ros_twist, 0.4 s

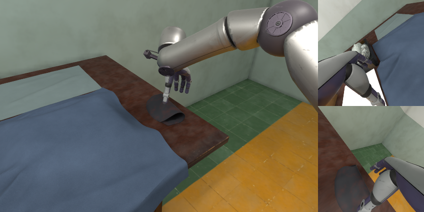R 664 -386 83, 2 12 -99, 31 -95 -10, 106, tips 17 -12 136, 28 115 137, 6 116 138, -18 116 134. L 600 290 183, 0 0 -100, -100 0 0, 106, tips 17 12 136, 28 -115 137, 5 -116 138, -18 -116 134. Camera 202 141 502, 59 -58 -56, -69 -72 3

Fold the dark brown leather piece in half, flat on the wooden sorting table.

right_twist: {linear: {x: 0.009, y: 0.003, z: 0.000}, angular: {x: 0.02, y: 0.02, z: 0.69}}
right_gripper: {position: 0.106}
right_thumb: {thumb_x: 0.000, thumb_y: 0.000, thumb_z: 0.000}
right_index: {index_x: 0.000, index_y: 0.000, index_z: 0.000}
right_middle: {middle_x: 0.000, middle_y: 0.000, middle_z: 0.000}
right_ring: {ring_x: 0.000, ring_y: 0.000, ring_z: 0.000}
left_twist: {linear: {x: 0.000, y: 0.000, z: 0.000}, angular: {x: 0.00, y: 0.00, z: 0.00}}
left_gripper: {position: 0.106}
left_thumb: {thumb_x: 0.000, thumb_y: 0.000, thumb_z: 0.000}
left_index: {index_x: 0.000, index_y: 0.000, index_z: 0.000}
left_middle: {middle_x: 0.000, middle_y: 0.000, middle_z: 0.000}
left_ring: {ring_x: 0.000, ring_y: 0.000, ring_z: 0.000}
